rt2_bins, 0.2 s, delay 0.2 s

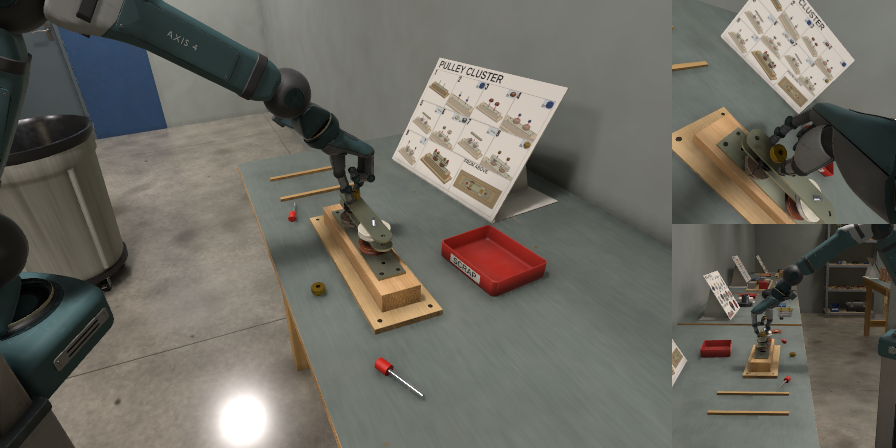R 411 -458 129, 0 0 -100, 59 -81 0, 5, tips -2 32 124, 31 61 126, 7 44 70. Base. Camera -323 -593 505, 84 20 -51, 19 -98 -7

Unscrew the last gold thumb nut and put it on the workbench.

0 128 128 128 128 128 128 212 132 129 127 124 127 127 128 128 128 128 128 128
